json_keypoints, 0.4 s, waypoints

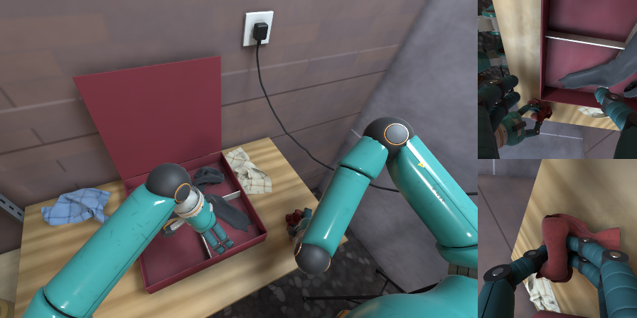R 412 -89 784, 52 -50 -70, -49 49 -72, 12, tips 0 -15 145, 12 14 146, -12 14 146. L 456 184 897, -3 -34 -94, 99 9 -6, 95, tips 0 56 146, 12 -55 146, -12 -55 147. Base. Camera 224 278 1447, 56 -34 -75, -43 -90 8
{"right": {"points": [349.8, -29.9, 867.3, 420.2, -97.3, 795.4, 404.2, -81.5, 772.2], "thumb": [0.0, -15.3, 144.7], "index": [11.5, 13.7, 145.8], "middle": [-11.5, 14.4, 145.9]}, "left": {"points": [459.3, 224.7, 1009.3, 512.7, 188.5, 893.0, 398.8, 178.8, 900.2], "thumb": [0.0, 56.3, 145.7], "index": [11.5, -55.4, 146.3], "middle": [-11.5, -55.3, 146.7]}, "base": [0.0, 0.0, 0.000]}

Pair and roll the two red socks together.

{"right": {"points": [358.6, -36.6, 883.2, 421.6, -97.0, 797.6, 394.1, -69.9, 771.1], "thumb": [0.0, -23.3, 146.0], "index": [11.5, 21.8, 147.2], "middle": [-11.5, 22.0, 147.1]}, "left": {"points": [459.3, 225.0, 1009.2, 513.0, 188.9, 892.9, 398.5, 179.0, 900.0], "thumb": [0.0, 57.0, 145.6], "index": [11.5, -55.6, 146.2], "middle": [-11.5, -55.7, 146.7]}}
